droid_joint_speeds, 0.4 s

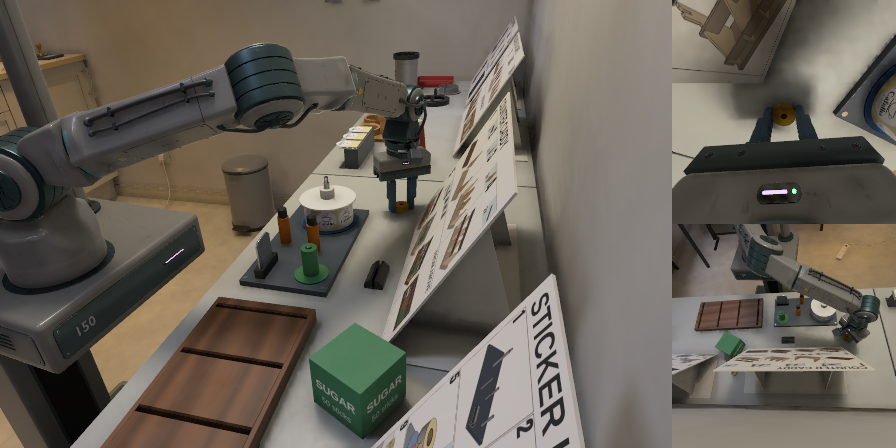R joints -20 72 59 67 -59 70 -51, 499 480 774, -1 1 -100, -79 -61 0, 31. Torso joints 450. Camera 745 -404 1235, -37 80 -48, 92 38 -6

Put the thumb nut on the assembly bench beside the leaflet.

[0.00, -0.01, 0.00, 0.01, 0.00, 0.00, 0.00, 0.53, 0.000]
